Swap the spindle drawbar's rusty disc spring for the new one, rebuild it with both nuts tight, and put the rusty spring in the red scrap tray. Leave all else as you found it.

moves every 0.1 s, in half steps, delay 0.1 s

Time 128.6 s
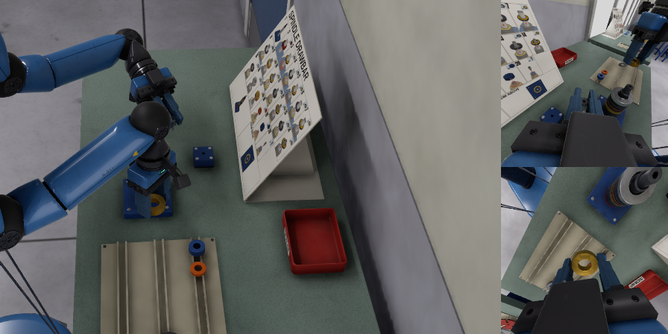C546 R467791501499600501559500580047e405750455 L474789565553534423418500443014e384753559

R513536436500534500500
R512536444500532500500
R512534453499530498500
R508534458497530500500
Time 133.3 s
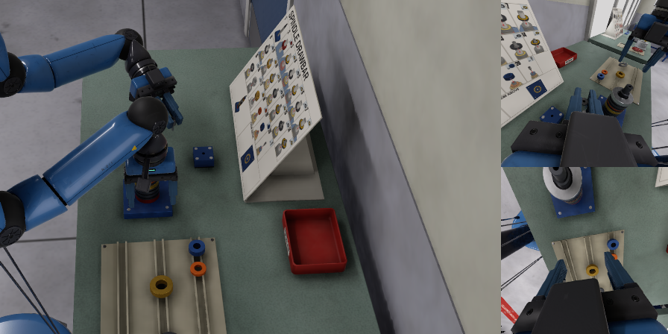C546 R465790510500600500599500514073e406750458 L474789565553534423418500443014e384753558

R482478580
R483486581
R483490581
R486492569
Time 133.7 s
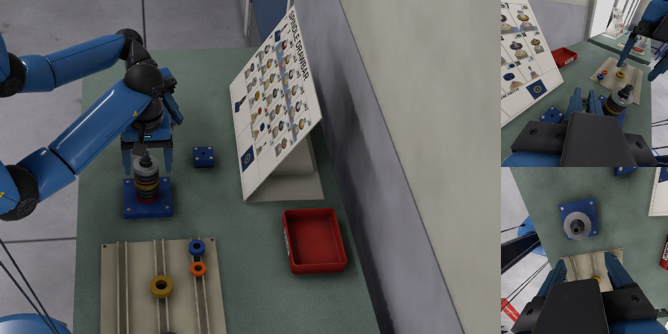C546 R462786525500600500599500514073e409745468 L474789565553534423418500443014e384753558

R488496553
R491510535
R494524521
R498540513
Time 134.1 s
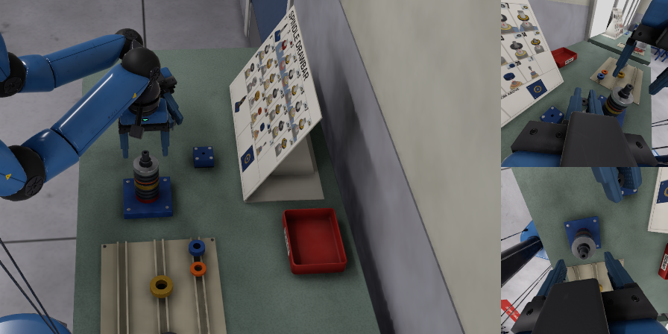C546 R460787538500600500599500514073e411740476 L474789565553534423418500443014e384753558

R498550510
R498550504
R500542500
R500534500
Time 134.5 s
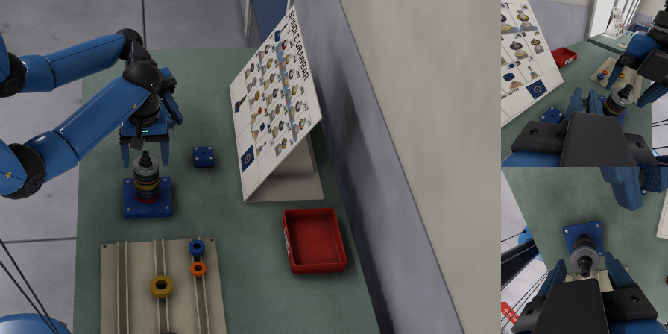C546 R459798540500600500599500514073e411740477 L474789565553534423418500443014e384753558

R500528500
R500520500
R500516497
R500512497
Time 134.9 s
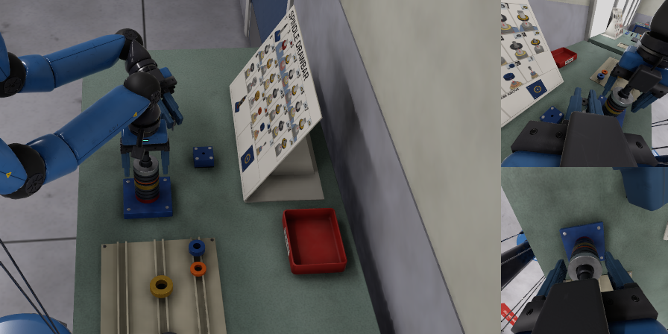C546 R459804540500600500599500514073e411740477 L474789565553534423418500443014e384753558

R499508498
hold
hold
hold
R500500500
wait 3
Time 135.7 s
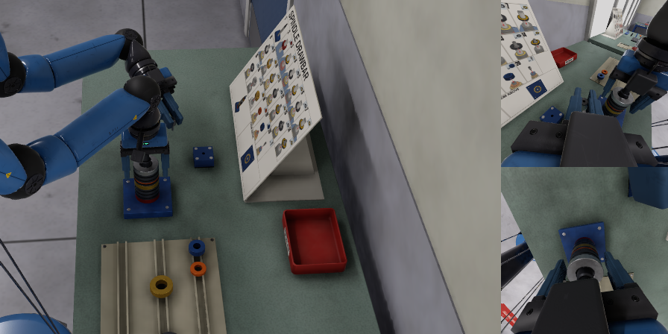C546 R459805540500600500599500514073e411740477 L474789565553534423418500443014e384753559

hold
R500498500
R500498500500500500460
R500498500500500500460
R500498500500500500460
hold
R500500500500500500460
R500500500500500500460
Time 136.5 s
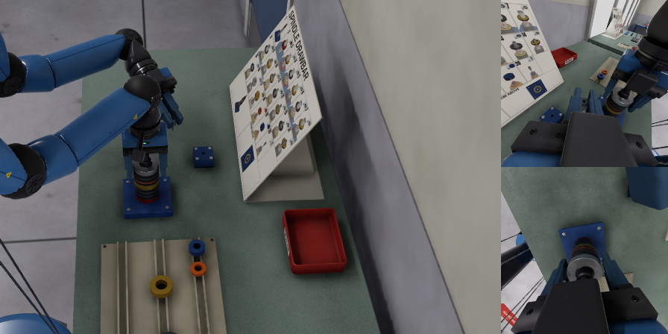C546 R459805540500600500599500514056e411740477 L474789565553534423418500443014e384753558

R500500500500500500490
R500500500500500500490
R500500500500500500490
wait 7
R502502499
hold
hold
R502500499
hold
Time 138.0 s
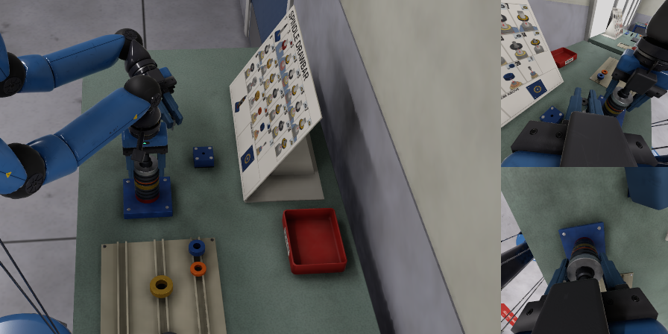C546 R459805540500600500599500514056e411740477 L474789565553534423418500443014e384753559

R500498497
R500494497
R502492499
R502490499
R502488499
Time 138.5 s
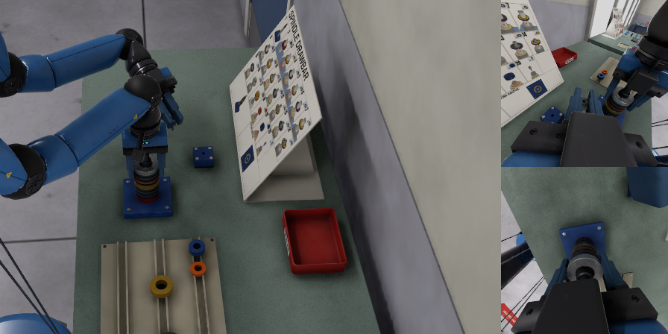C546 R459805540500600500599500514056e411740477 L474789565553534422418500443014e384753559

R502488499
hold
hold
hold
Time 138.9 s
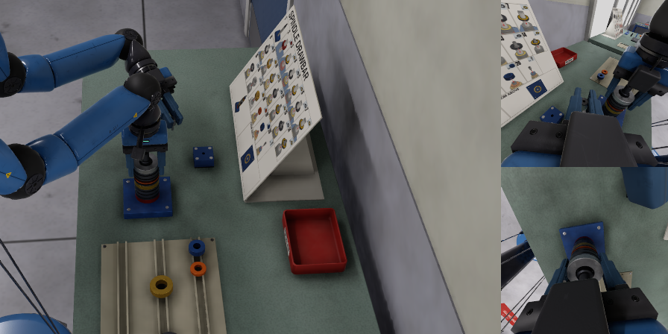C546 R459803540500600500599500514056e411740477 L474789565553534423418500443014e384753559

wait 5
R500492497
R499488498
R499486498
R500484497
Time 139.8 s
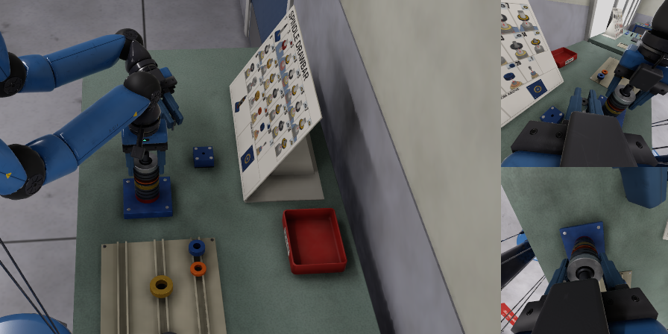C546 R459802540500600500599500514056e411740477 L474789565553534422418500443014e384753558

R500482497
R500480497
R500480497
R500482497
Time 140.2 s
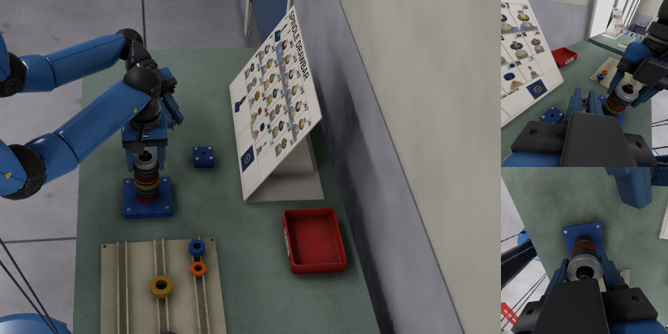C546 R459800540500600500599500514056e411740476 L474789565553534422418500443014e384753559

R500480497
R500480497
R499482498
R498486501
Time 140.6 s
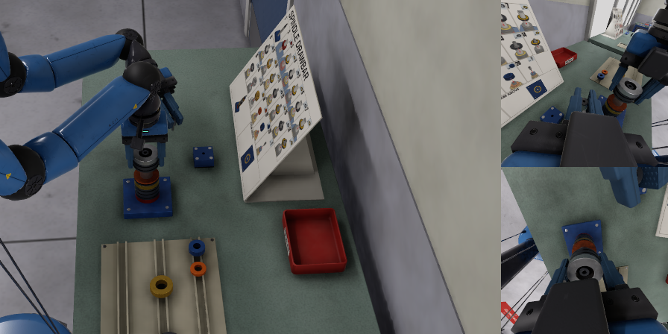C546 R459796539500600500599500514056e411740476 L474789565553534422418500443014e384753558

R498488501
hold
hold
hold
hold
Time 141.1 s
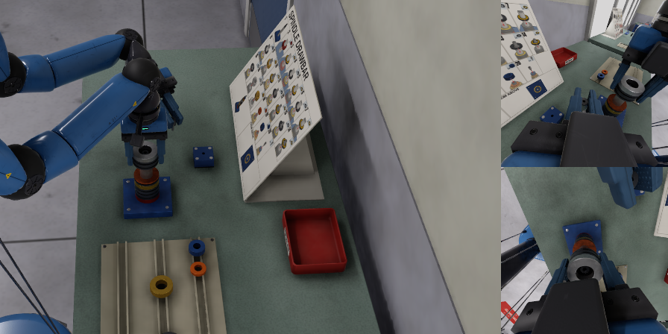C546 R459794540500600500599500514056e411740477 L474789565553534423418500443014e384753558

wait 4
R500490500
R500482500
R500478500
R500476500
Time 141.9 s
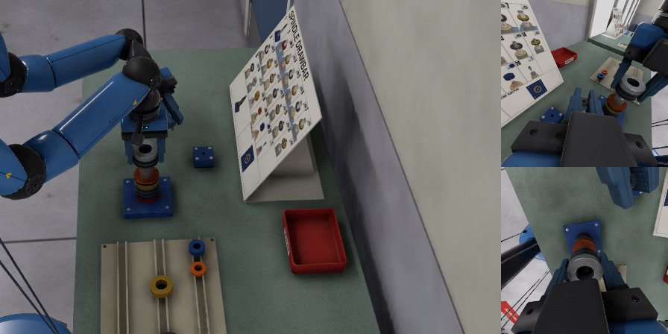C546 R459793540500600500599500514056e411740477 L474789565553534423418500443014e384753559

R500472500
R500472500
R499472498
R499474496
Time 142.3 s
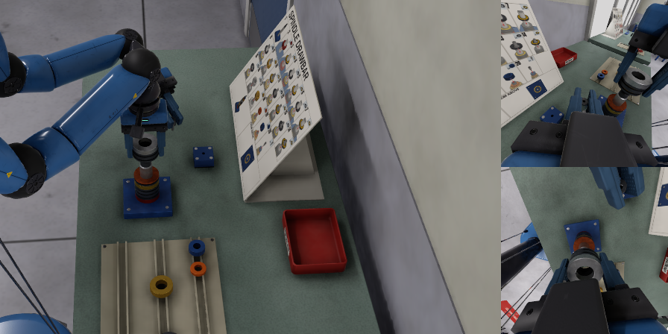C546 R460788540500600500599500514056e411740477 L474789565553534423418500443014e384753559

R502482485
R506490471
R509496455
R514500443
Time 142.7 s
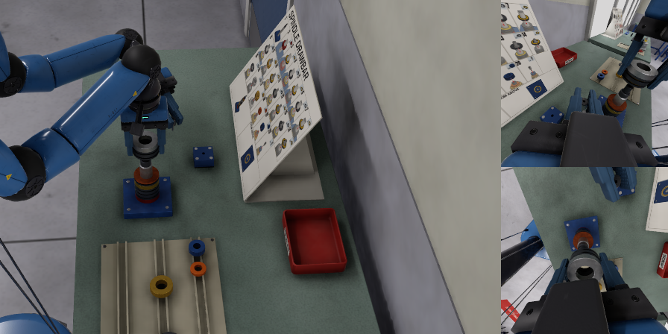C546 R460784536500600500599500514056e411741475 L474789565553534422418500443014e384753559

R517502437
R515502439
R514508443
R513516446
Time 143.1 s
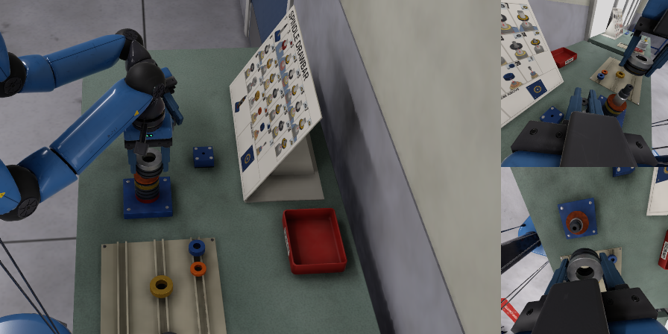C546 R463785523500600500599500514056e410745467 L474789565553534423418500443014e384753559

R513528448
R515540450
R512550453
R509554455
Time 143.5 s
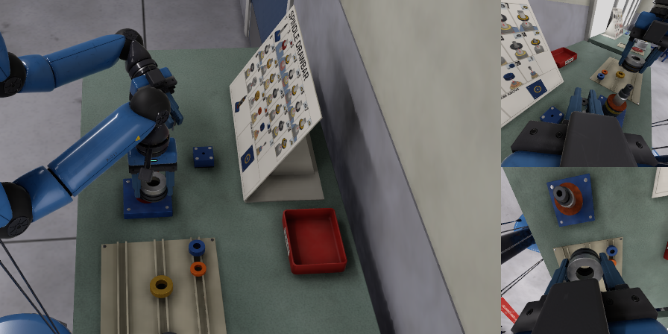C546 R467792512500600500599500514056e408748460 L474789565553534423418500443014e384753559

R507556459
R508556467
R506550473
R505542482
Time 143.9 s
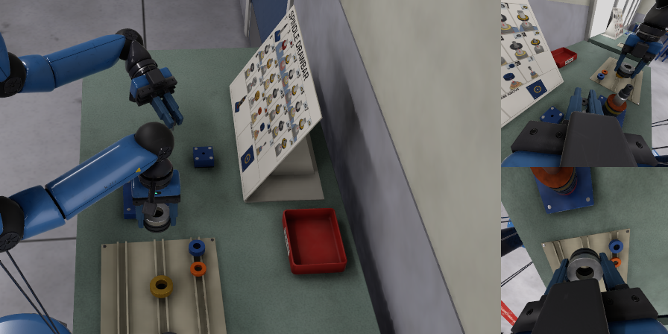C546 R469805503499600500599501514056e405750455 L474789565553534423418500443014e384753558

R504538486
R502536487
R502532490
R502530493
